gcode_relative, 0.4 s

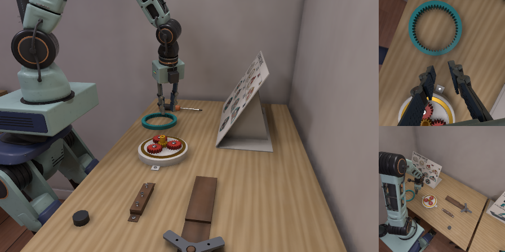R 340 221 107, -12 23 -97, 77 63 5, 30. Base. Camera 600 -701 466, -17 89 -42, 98 19 -1

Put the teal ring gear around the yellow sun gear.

G91 G1 X-11.6 Y64.1 Z-11.1 A-7.7 B-4.8 C13.8 S30.4
